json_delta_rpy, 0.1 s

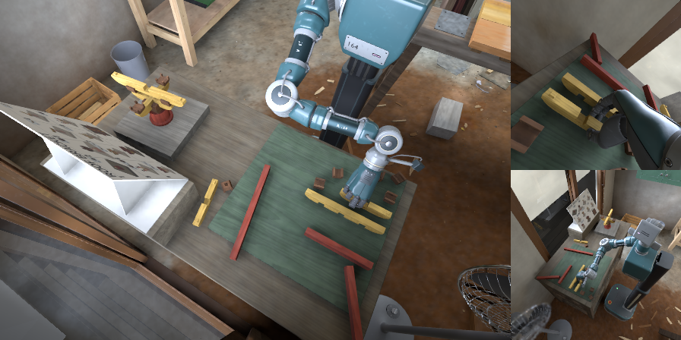R 410 235 879, 0 0 -100, 100 9 0, 17, tips 15 30 125, 24 62 126, 7 61 126, -10 40 66, -21 39 60. Base. Camera 870 167 1707, -38 -28 -88, -59 81 0

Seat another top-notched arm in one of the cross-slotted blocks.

{"arm": {"position": {"x": -0.5, "y": -0.1, "z": 5.2}, "grip": 0.02, "thumb": {"thumb_x": -0.1, "thumb_y": -2.7, "thumb_z": -0.4}, "index": {"index_x": -0.7, "index_y": 2.8, "index_z": -0.5}, "middle": {"middle_x": 0.1, "middle_y": 1.4, "middle_z": -0.5}}}
